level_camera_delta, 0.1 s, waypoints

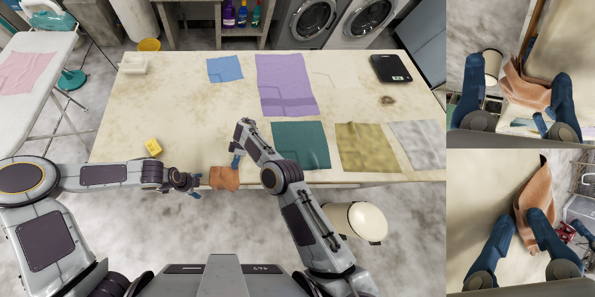R 50 636 170, -24 68 -69, 0 -71 -71, 14. L -104 629 79, 37 93 -1, 1 0 100, 72. Base. Head 0 69. Camera 1479, 0 93 36, 100 0 0

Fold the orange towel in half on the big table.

R500499499501500500500 L500500500499500501500 B500500500 E505500
